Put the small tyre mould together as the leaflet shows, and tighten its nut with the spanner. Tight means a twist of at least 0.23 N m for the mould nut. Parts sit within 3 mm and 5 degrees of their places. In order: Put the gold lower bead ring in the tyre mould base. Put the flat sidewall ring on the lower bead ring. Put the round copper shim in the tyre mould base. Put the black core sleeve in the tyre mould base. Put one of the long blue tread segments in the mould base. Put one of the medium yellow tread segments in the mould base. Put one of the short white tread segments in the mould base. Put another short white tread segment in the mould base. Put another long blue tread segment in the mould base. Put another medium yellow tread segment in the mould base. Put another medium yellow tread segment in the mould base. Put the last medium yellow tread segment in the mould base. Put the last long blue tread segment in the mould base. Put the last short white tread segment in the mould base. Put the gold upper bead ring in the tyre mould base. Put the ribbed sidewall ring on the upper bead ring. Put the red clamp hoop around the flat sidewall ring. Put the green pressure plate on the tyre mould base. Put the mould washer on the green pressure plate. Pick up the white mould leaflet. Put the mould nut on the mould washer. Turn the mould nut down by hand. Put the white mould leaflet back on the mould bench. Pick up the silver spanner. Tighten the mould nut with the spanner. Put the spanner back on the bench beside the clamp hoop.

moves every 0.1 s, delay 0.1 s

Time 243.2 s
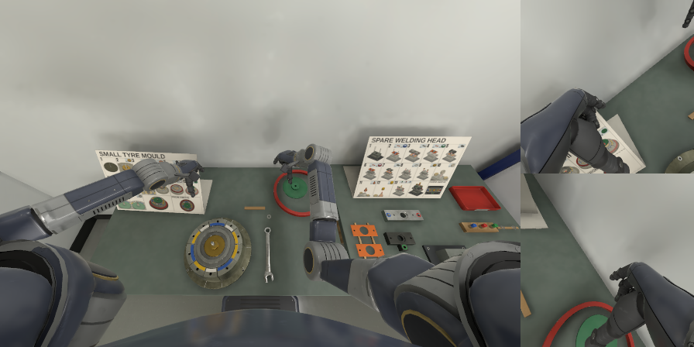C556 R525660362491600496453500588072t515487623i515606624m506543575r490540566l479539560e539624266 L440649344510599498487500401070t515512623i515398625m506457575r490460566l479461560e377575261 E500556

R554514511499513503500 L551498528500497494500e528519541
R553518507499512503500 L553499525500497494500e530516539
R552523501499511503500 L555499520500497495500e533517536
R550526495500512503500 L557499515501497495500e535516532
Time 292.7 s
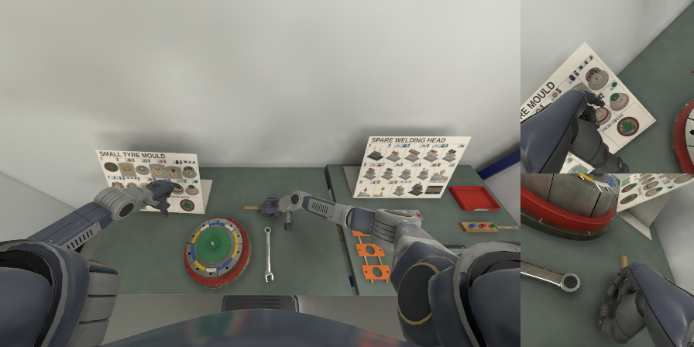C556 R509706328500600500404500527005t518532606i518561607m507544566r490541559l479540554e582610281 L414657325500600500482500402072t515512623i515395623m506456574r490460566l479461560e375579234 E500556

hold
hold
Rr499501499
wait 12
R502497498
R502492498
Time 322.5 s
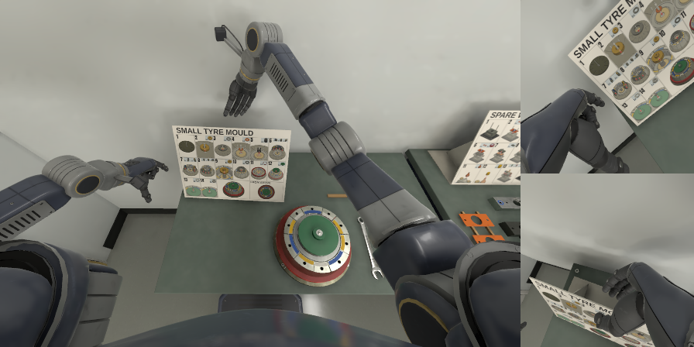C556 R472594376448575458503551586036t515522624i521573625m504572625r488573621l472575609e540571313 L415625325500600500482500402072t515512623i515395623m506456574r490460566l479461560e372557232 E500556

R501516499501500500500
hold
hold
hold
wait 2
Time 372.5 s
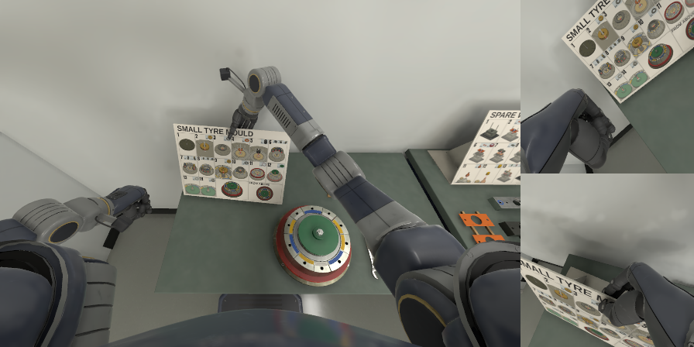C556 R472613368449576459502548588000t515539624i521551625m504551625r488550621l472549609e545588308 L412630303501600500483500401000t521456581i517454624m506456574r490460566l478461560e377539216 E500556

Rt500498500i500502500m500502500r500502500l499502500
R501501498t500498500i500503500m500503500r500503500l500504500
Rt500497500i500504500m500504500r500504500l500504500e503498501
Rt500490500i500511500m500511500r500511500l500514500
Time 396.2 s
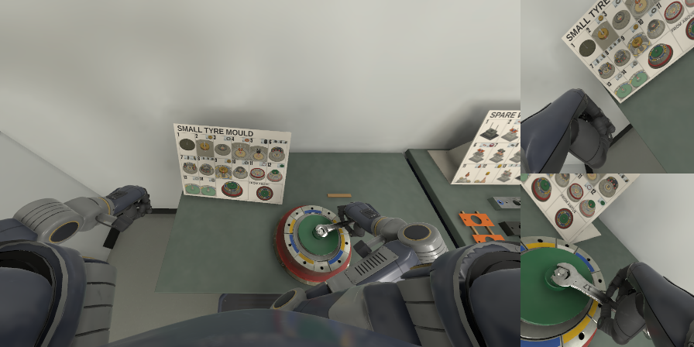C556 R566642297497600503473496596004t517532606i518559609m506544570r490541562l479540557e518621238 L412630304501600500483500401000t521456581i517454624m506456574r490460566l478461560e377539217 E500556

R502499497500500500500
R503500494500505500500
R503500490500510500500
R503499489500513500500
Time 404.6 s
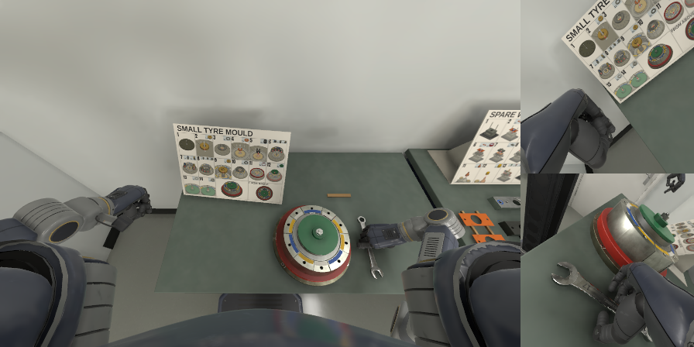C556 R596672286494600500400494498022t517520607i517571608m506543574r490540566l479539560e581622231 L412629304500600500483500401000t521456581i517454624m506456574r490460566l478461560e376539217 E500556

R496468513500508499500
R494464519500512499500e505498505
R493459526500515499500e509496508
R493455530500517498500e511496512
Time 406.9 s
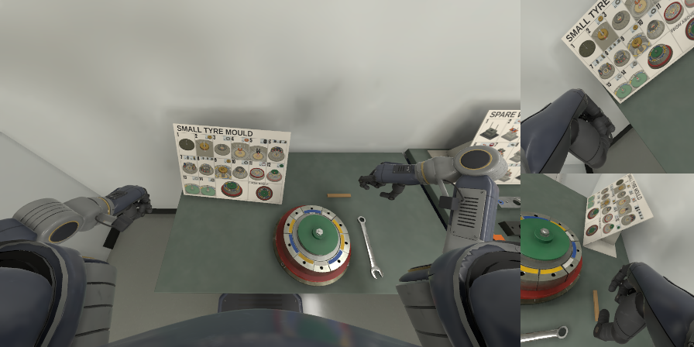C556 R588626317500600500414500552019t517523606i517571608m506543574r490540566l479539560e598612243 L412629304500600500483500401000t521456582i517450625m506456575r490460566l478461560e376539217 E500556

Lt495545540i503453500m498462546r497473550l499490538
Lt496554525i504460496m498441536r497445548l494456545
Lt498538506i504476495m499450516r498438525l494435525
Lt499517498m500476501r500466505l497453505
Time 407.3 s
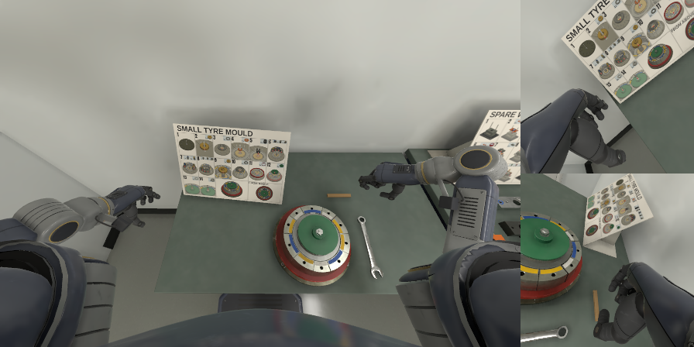C556 R588626317500600500414500552019t517523606i517571608m506543574r490540566l479539560e598612243 L412629304500600500483500401093t516507624i520397625m504402626r487410624l473421610e376539217 E500556

Lm500492499r501484498l499476493
Lr500493499l500491495
Lr500495499
Ll500498499
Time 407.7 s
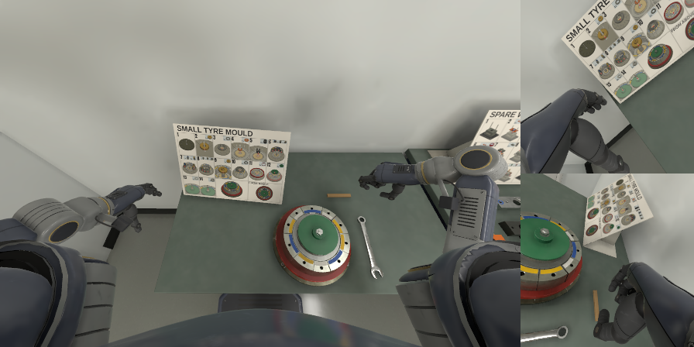C556 R588626317500600500414500552019t517523606i517571608m506543574r490540566l479539560e598612243 L412629304500600500483500401096t515512623i521394624m504394625r487394622l472397603e376539217 E500556

hold
hold
hold
hold
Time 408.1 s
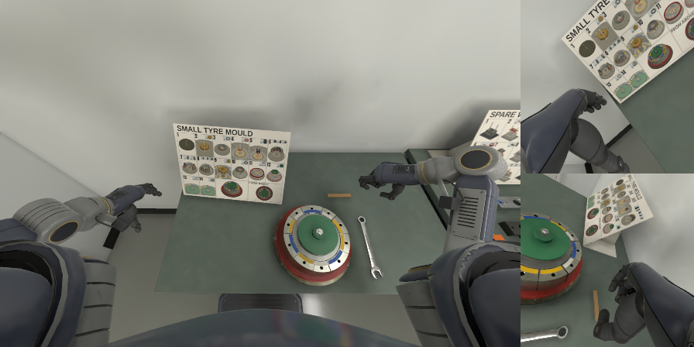C556 R588626317500600500414500552019t517523606i517571608m506543574r490540566l479539560e598612243 L412629304500600500483500401096t515512623i521394624m504394625r487393622l472396602e376539217 E500556

hold
hold
hold
hold
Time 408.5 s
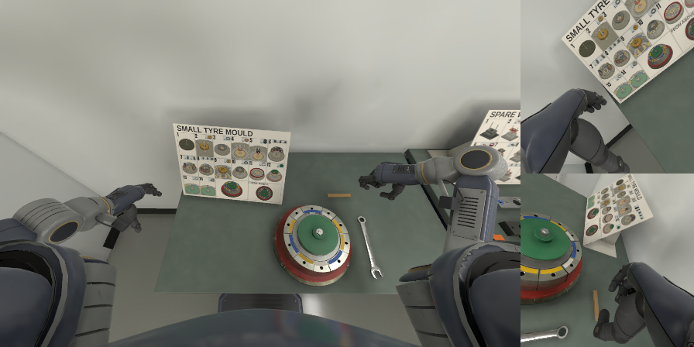C556 R588626317500600500414500552019t517523606i517571608m506543574r490540566l479539560e598612243 L412629304500600500483500401096t515512623i521394624m504394625r487393622l472396602e376539217 E500556

hold
hold
hold
hold
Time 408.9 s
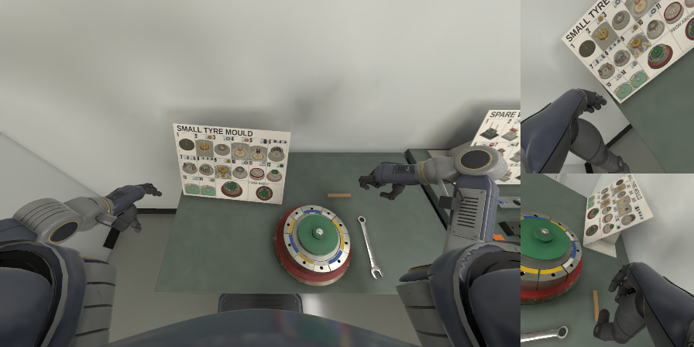C556 R588626317500600500414500552019t517523606i517571608m506543574r490540566l479539560e598612243 L412629304500600500483500401096t515512623i521394624m504394625r487393622l472396602e376539217 E500556

done
